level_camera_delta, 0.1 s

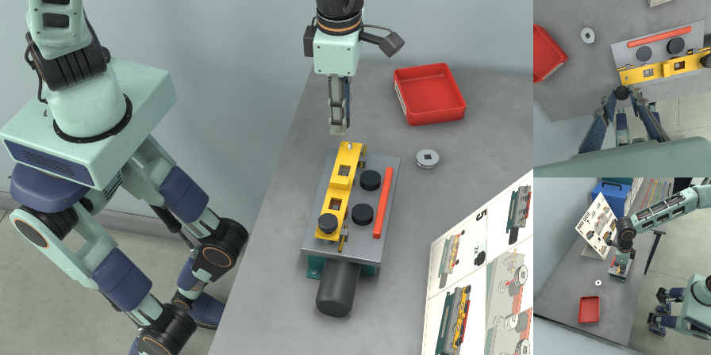R 52 707 759, 0 100 0, -24 0 -97, 28. Camera 862, -7 74 67, 100 10 0

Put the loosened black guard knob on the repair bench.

R482511523500552500472
